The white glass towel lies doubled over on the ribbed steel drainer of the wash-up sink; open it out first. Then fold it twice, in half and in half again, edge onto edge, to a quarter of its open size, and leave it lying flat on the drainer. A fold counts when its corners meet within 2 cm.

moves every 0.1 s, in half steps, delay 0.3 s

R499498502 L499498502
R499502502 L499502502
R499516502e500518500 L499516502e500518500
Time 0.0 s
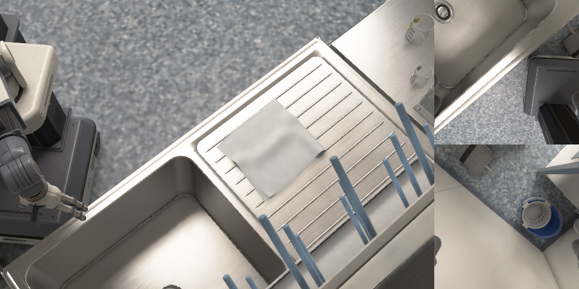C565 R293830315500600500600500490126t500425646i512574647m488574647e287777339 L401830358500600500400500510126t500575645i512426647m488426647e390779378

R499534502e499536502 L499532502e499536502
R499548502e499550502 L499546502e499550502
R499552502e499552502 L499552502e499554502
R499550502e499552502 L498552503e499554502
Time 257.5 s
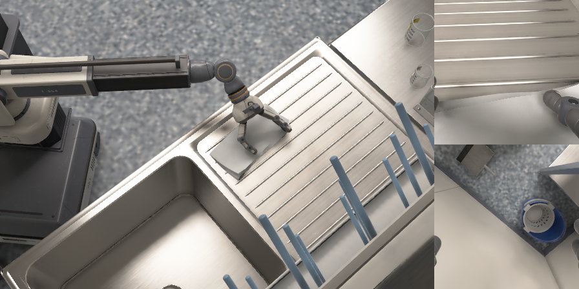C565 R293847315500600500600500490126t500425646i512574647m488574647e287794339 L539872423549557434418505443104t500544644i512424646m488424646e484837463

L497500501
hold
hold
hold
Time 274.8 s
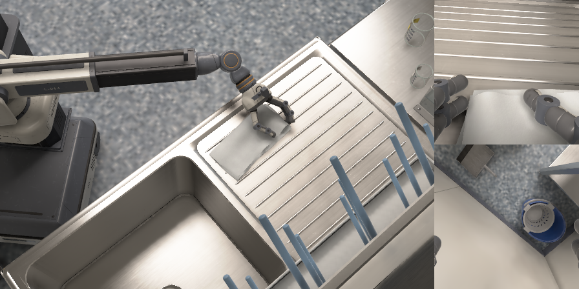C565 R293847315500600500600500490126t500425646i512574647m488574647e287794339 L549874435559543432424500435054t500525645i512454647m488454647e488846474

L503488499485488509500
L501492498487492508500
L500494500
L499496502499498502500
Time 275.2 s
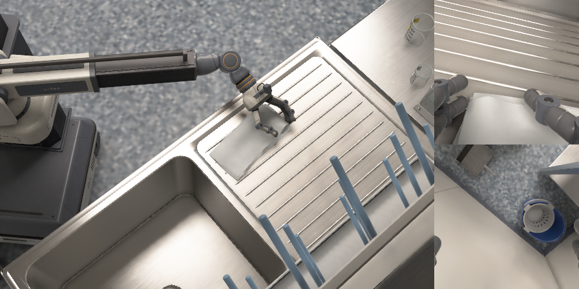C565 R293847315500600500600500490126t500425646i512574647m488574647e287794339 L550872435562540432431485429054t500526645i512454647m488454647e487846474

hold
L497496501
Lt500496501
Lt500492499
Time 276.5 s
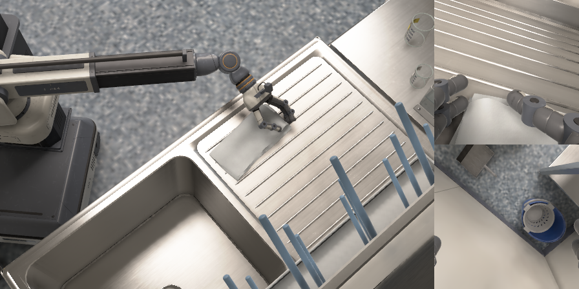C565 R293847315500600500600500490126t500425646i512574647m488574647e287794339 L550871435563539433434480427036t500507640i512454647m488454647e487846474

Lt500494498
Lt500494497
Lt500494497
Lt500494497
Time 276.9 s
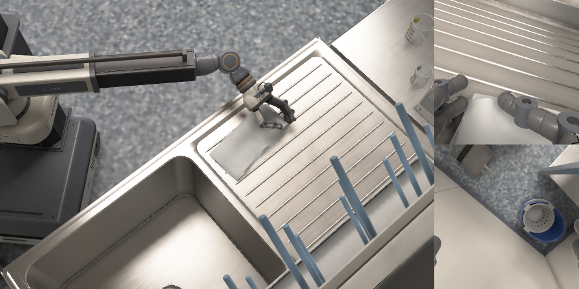C565 R293847315500600500600500490126t500425646i512574647m488574647e287794339 L550871435563539433434480427029t500500637i512454647m488454647e487846474

Lt500495497
Lt500495497
Lt500495497
hold
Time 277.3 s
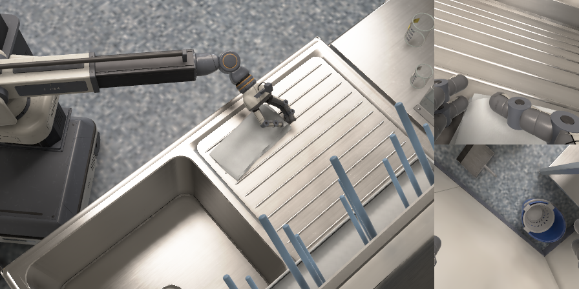C565 R293847315500600500600500490126t500425646i512574647m488574647e287794339 L550871435563539433434480427022t500493634i512454647m488454647e487846474

hold
hold
Lt500498498
Lt500501500
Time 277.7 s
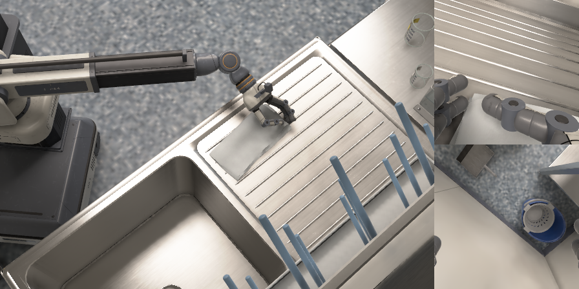C565 R293847315500600500600500490126t500425646i512574647m488574647e287794339 L550871435563539433434480427016t500488631i512454647m488454647e487846474

Lt500503501
L498496499501498498500
L498498499504496498500
L498500496506492494500t500501500
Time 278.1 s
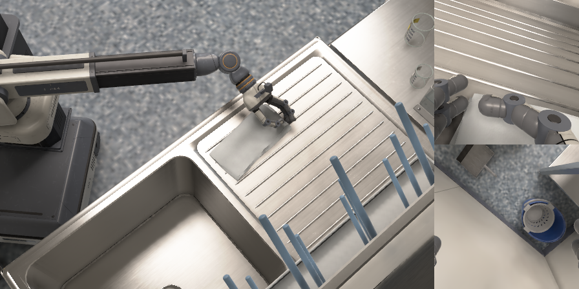C565 R293847315500600500600500490126t500425646i512574647m488574647e287794339 L550871435563539433434480427014t500485629i512454647m488454647e487846474

L499500494509490494500t500500499
L499502494510490492500t500499499
L501500496510490492500t500499499
L499502497509490494500t500499499
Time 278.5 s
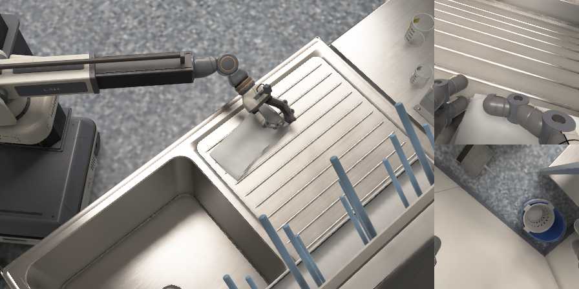C565 R293847315500600500600500490126t500425646i512574647m488574647e287794339 L551872434565539435436483425017t500488630i512454647m488454647e486846472

L498502496510490495500
L498502496512492493500t500499498
L498502496514496493500t500499498
L497502498514498493500
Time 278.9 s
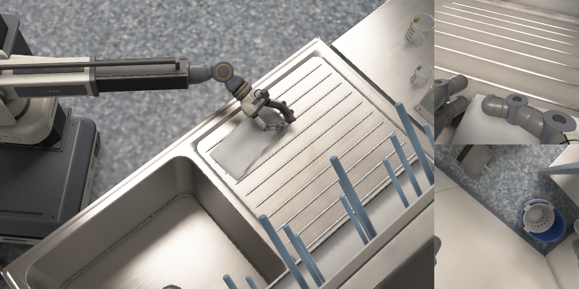C565 R293847315500600500600500490126t500425646i512574647m488574647e287794339 L551873433572540444442492419016t500487629i512454647m488454647e482846467

L497502498514498493500t500500499
L497502498515498495500
L498502499515498495500
L498502499512498496500t500500499
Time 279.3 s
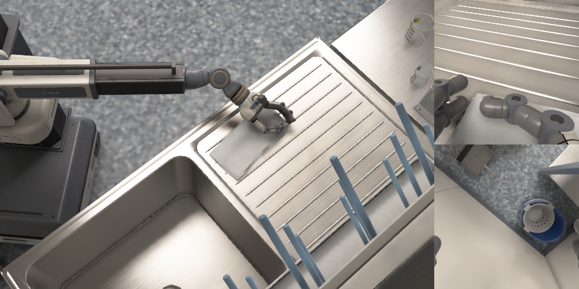C565 R293847315500600500600500490126t500425646i512574647m488574647e287794339 L551874433576542450444503417015t500486627i512454647m488454647e480846463

L498502499508498495500
L497498501504500498500
Lt500499499
hold
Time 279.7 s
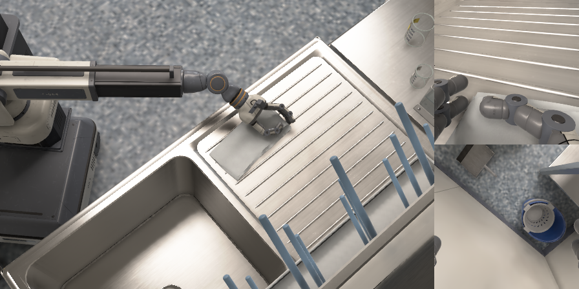C565 R293847315500600500600500490126t500425646i512574647m488574647e287794339 L551875432578544455445512417016t500487626i512454647m488454647e478846460

Lt500499499
Lt500507508i500503500m500504500
L501496503t500530521i500511500m500512500
L504496505
L507494507i500512500m500512500
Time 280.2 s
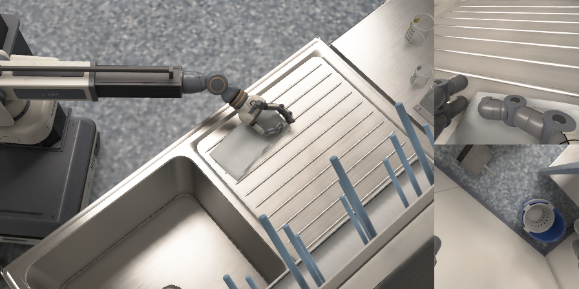C565 R293847315500600500600500490126t500425646i512574647m488574647e287794339 L551875432578544456445514417015t500486625i512454647m488454647e478847460

L510492511t500513504i500512499m500512500
L508492513t500538501i500513500m500512500
L509490515t500526500i500513500m500512500
L507488514t500511499i500512500m500512500
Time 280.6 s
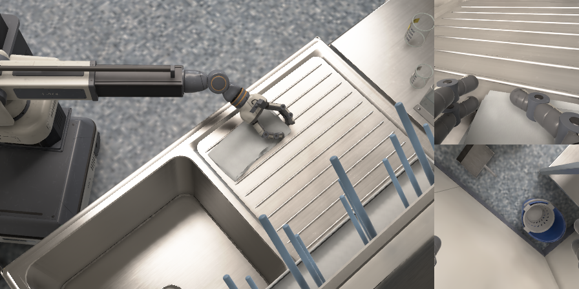C565 R293847315500600500600500490126t500425646i512574647m488574647e287794339 L552875433578544456445514417030t500512645i512464647m488465647e479846460

L506488516t500488499i500506500m500511500
L505488515t500488500i500506500m500506500
L505488515t500487500i500505500m500505500
L503490514500498500500t500487500
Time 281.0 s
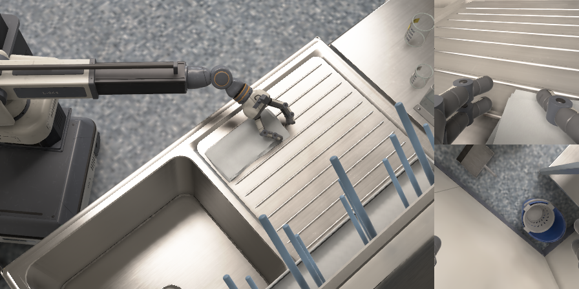C565 R293847315500600500600500490126t500425646i512574647m488574647e287794339 L554873436578544456445514417040t500537646i512480647m488480647e481845463

L503492514498496499500t500496499i500503499m500504499
L501494513497494501500t500497500m500501500
L500496512497494501500t500498499m500501499
L500496512497496501500t500493498i500503499m500503499
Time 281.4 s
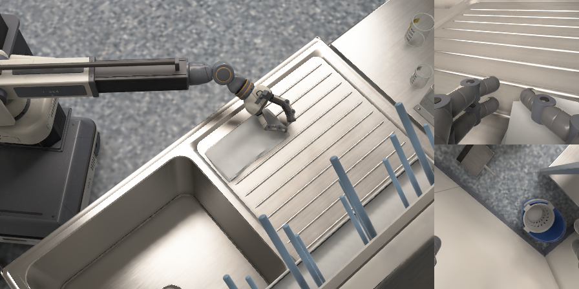C565 R293847315500600500600500490126t500425646i512574647m488574647e287794339 L556872439578544456446514417017t500520646i512485647m488486647e482844465

L501498513497496501500t500499500i500499500m500499500
L501498513499494502500t500497499i500502499m500502499
L500496512499494502500t500500501i500498501m500498501
L500494512497494501500t500498500i500501500m500501500
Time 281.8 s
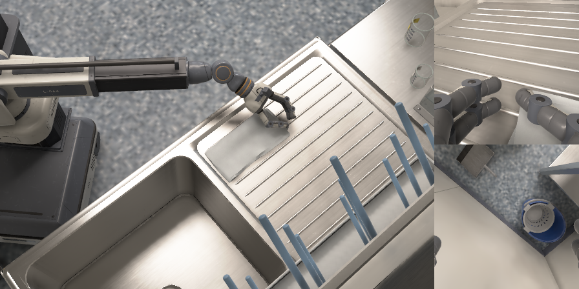C565 R293847315500600500600500490126t500425646i512574647m488574647e287794339 L556872442580543458449512415011t500516645i512487646m488488646e482844466

L500496512497494501500t500496498i500503499m500503499
L500498512t500500501i500499500m500499500
L501496510497496501500t500501501
L501496510
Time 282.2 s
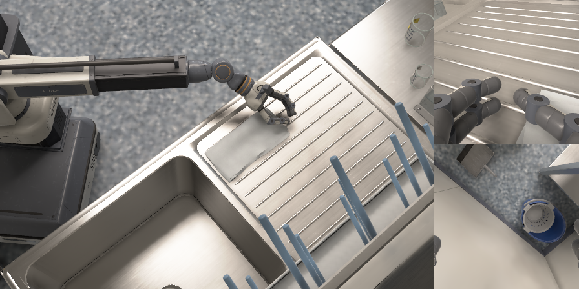C565 R293847315500600500600500490126t500425646i512574647m488574647e287794339 L557872444581544461452510413011t500515645i512487646m488488646e482844467

hold
L498496503500498500500
hold
hold
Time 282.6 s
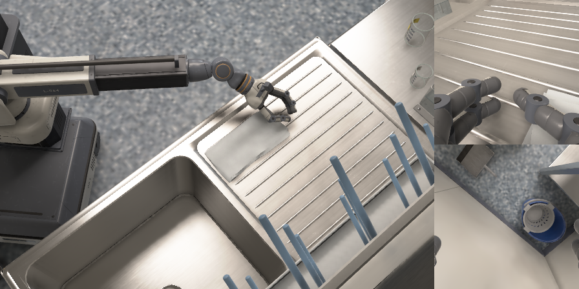C565 R293847315500600500600500490126t500425646i512574647m488574647e287794339 L557872446582544462454509411012t500515646i512486646m488487646e482844468

hold
L498496496500504500500
L494496491500508500500
L493496486501514498500
L490498482499520497500
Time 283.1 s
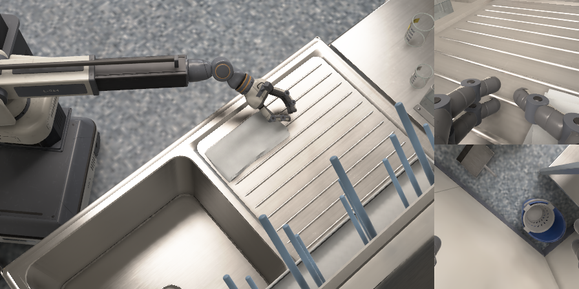C565 R293847315500600500600500490126t500425646i512574647m488574647e287794339 L557872446582544463455509411012t500515646i512486646m488487646e482844468

L490498479499522497500
L490498479501522498500
L490500482501520498500
L494502487499518497500
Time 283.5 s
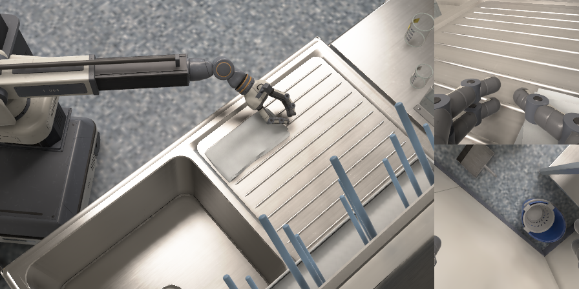C565 R293847315500600500600500490126t500425646i512574647m488574647e287794339 L556872443579543456447509416012t500515646i512486646m488487646e483844469

L495504492499514497500
L497504498500510500500
L497502501500506500500
hold
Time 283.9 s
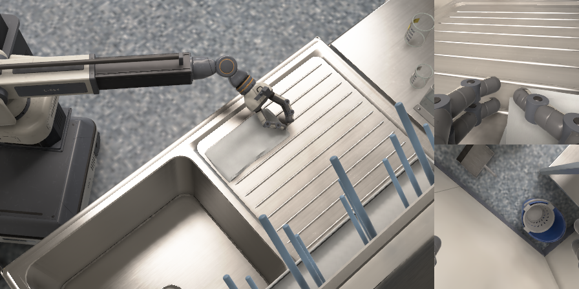C565 R293847315500600500600500490126t500425646i512574647m488574647e287794339 L554873439572542445436511424012t500515646i512486646m488487646e485845471

hold
hold
L497496498500502500500
L495496497503504499500
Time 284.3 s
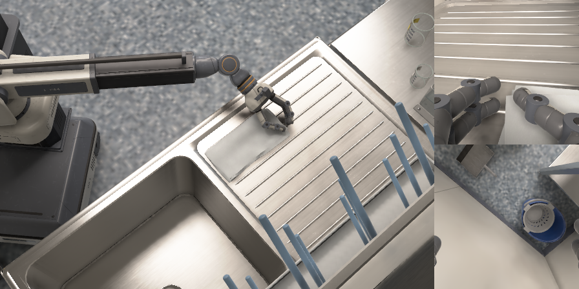C565 R293847315500600500600500490126t500425646i512574647m488574647e287794339 L554874438569542442432511427012t500515646i512486646m488487646e486846472

L493496496504504498500
L493496493502504497500
L495496492502504497500
L497496493
L497496493
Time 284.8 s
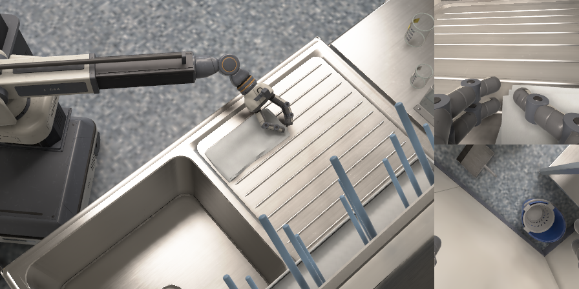C565 R293847315500600500600500490126t500425646i512574647m488574647e287794339 L553874438568542441431513429012t500515646i512486646m488487646e486846472

L495496492501500498500
L497496493
L497498493501500498500
L498498496
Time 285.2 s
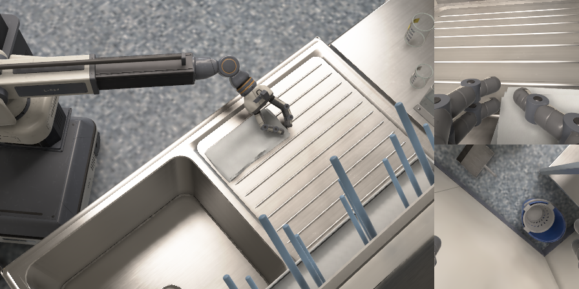C565 R293847315500600500600500490126t500425646i512574647m488574647e287794339 L553874436568542440430514430012t500515646i512486646m488487646e486846471

L498496496
hold
hold
hold
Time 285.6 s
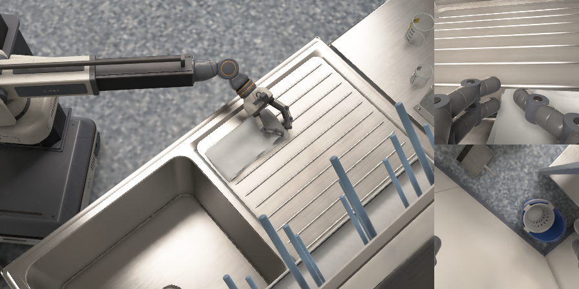C565 R293847315500600500600500490126t500425646i512574647m488574647e287794339 L553874434568542440430515430012t500515646i512486646m488487646e486846470

L496496499499502502500t500508500i500491501m500491501
L496496499495504504500t500517500i500483501m500482501
L494496498495504504500t500524500i500476500m500476500
L494498498495504504500
L492496497498504503500
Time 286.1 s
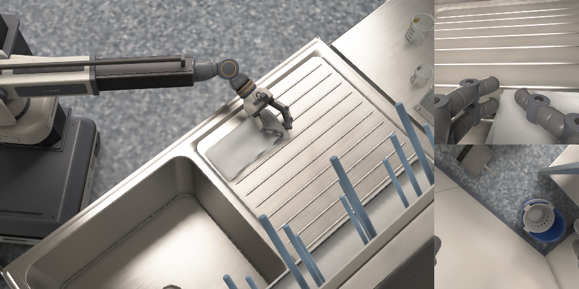C565 R293847315500600500600500490126t500425646i512574647m488574647e287794339 L553874434568542440429515431014t500516646i512485646m488485646e486846469

L494496498498504503500
L494496498m500498500
L492498497496502502500
L493496496
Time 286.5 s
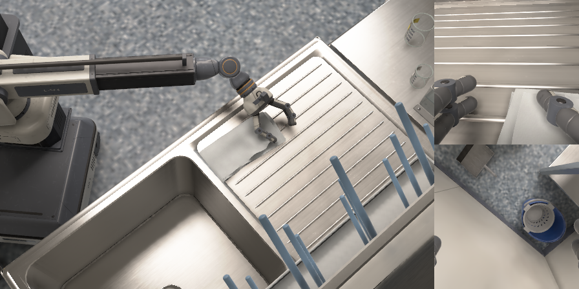C565 R293847315500600500600500490126t500425646i512574647m488574647e287794339 L552874433565542436427510433060t500539646i512462647m488462647e487846471

L493496496499502502500
L493496496499502502500
L492496497
L492496497497502501500
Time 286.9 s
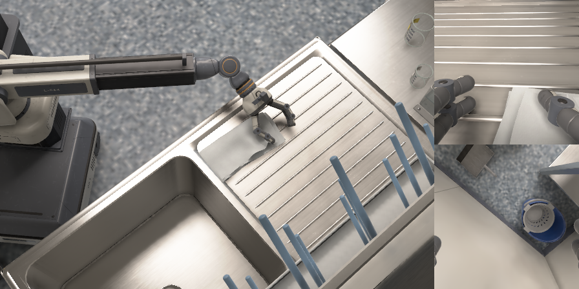C565 R293847315500600500600500490126t500425646i512574647m488574647e287794339 L551874433563542435426508433062t500540646i512461646m488461647e487846471

L493496496
L495496497
L493496496499502502500
L492496497
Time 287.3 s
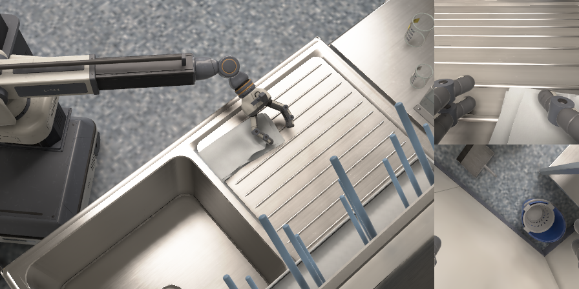C565 R293847315500600500600500490126t500425646i512574647m488574647e287794339 L549874432562542433425506434062t500540646i512461646m488461647e486846471

L494496498
L496496499
hold
hold
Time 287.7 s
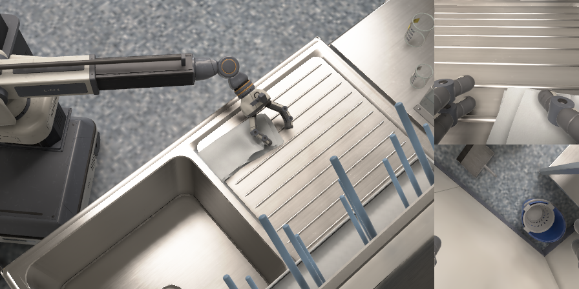C565 R293847315500600500600500490126t500425646i512574647m488574647e287794339 L549874431561542433424505435062t500540646i512461646m488461647e486846470

L499498502500498500500
L501498506500494500500
L502496508500492500500
L505496510501490498500
L507496512501488498500
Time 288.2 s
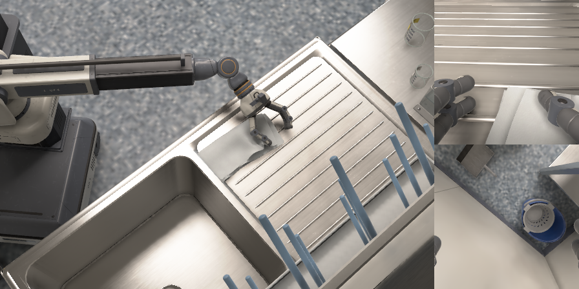C565 R293847315500600500600500490126t500425646i512574647m488574647e287794339 L548874431561542433425505434062t500540646i512461646m488461647e486846470

L505496510501488498500
L503496509500490500500
L502496508500492500500
hold
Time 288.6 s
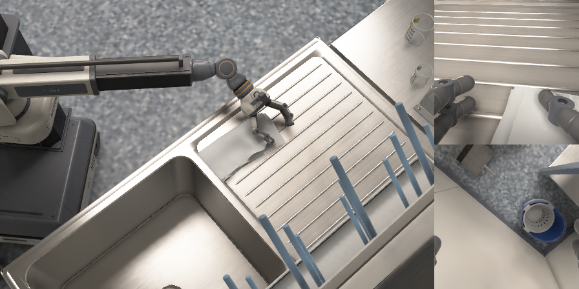C565 R293847315500600500600500490126t500425646i512574647m488574647e287794339 L550874433566542438430506429062t500540646i512461646m488461647e484846469

hold
hold
L498498499505500496500
L498500499509500494500
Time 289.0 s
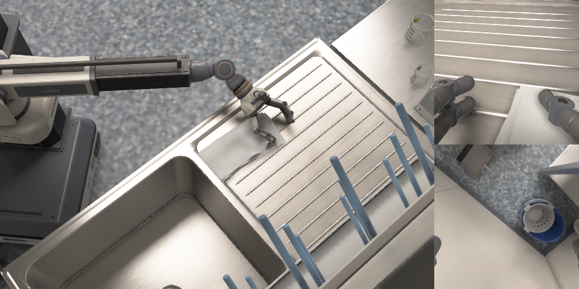C565 R293847315500600500600500490126t500425646i512574647m488574647e287794339 L551874434569542441433506426062t500540646i512461646m488461647e483846469

L497500501506500494500
hold
L499498504501498498500
L502498508501496498500
